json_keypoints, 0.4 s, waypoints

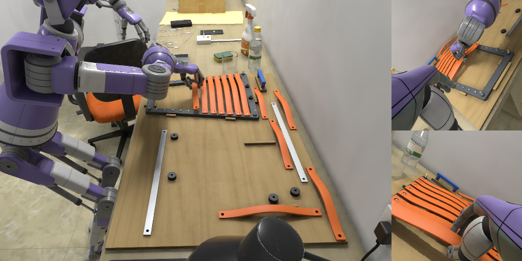R 544 129 840, 26 -3 -97, 96 -13 26, 19, tips 15 30 124, 24 64 125, 6 64 125, -10 37 62. L 304 357 986, 0 0 -100, -82 57 0, 96, tips 15 12 123, 21 -106 124, 4 -106 125, -13 -107 122. Base. Camera 390 -1019 1479, 10 79 -61, 99 -15 -3
{"right": {"points": [513.7, 133.5, 955.5, 525.6, 131.9, 834.4, 563.3, 126.8, 844.6], "thumb": [15.0, 29.9, 124.1], "index": [23.7, 64.3, 125.1], "middle": [6.3, 64.3, 125.1], "ring": [-9.7, 36.5, 62.4]}, "left": {"points": [303.1, 356.5, 1105.6, 255.9, 389.5, 985.4, 351.3, 323.6, 985.8], "thumb": [15.1, 12.0, 123.1], "index": [21.1, -105.7, 124.2], "middle": [4.0, -106.2, 125.3], "ring": [-12.5, -106.9, 121.5]}, "base": [0.0, 0.0, 0.000]}

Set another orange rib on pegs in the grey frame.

{"right": {"points": [510.0, 129.0, 951.7, 531.1, 127.3, 832.9, 554.8, 124.3, 839.7], "thumb": [16.7, 42.3, 120.8], "index": [22.9, 59.3, 123.6], "middle": [5.7, 59.0, 122.9], "ring": [-9.8, 36.4, 62.4]}, "left": {"points": [303.0, 356.7, 1105.6, 255.8, 389.6, 985.4, 351.2, 323.7, 985.8]}, "base": [-0.1, 0.0, 0.000]}
